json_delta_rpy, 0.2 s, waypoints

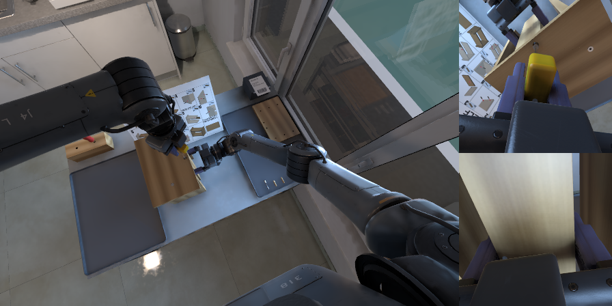R 478 59 196, 0 100 0, 100 0 0, 74. L 462 37 421, 0 0 -100, -63 77 0, 26. Base. Camera 209 -21 965, 30 -13 -94, -40 -92 0

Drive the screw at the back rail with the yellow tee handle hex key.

{"right": {"position": {"x": -0.5, "y": 0.9, "z": 0.1}, "rotation": {"roll": 0.1, "pitch": 0.1, "yaw": 0.2}, "grip": 0.69}, "left": {"position": {"x": -0.6, "y": 0.3, "z": 0.2}, "rotation": {"roll": 0.0, "pitch": 0.0, "yaw": 26.2}, "grip": 0.00}, "base": {"forward": 0.2, "left": 0.1, "turn_left": 0.0}}
